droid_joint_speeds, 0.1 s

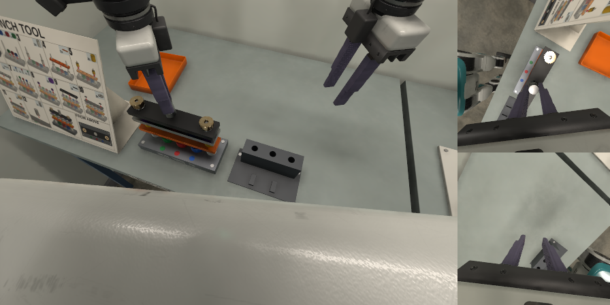R joints 126 37 -126 97 -63 75 123, 479 -210 197, 0 0 -100, -97 -24 0, 46. L joints 121 40 -113 112 -69 80 -4, 411 168 197, 0 0 -100, 93 37 0, 26. Torso joints 408. Base. Head 5 62. Camera 134 6 508, 47 4 -88, 9 -100 0

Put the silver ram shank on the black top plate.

[0.00, 0.00, 0.00, 0.00, 0.00, 0.00, 0.00, 0.64, -0.04, 0.00, -0.02, 0.02, -0.05, -0.04, 0.02, 0.87, 0.000, 0.000, 0.000, 0.00, 0.00, 0.00]
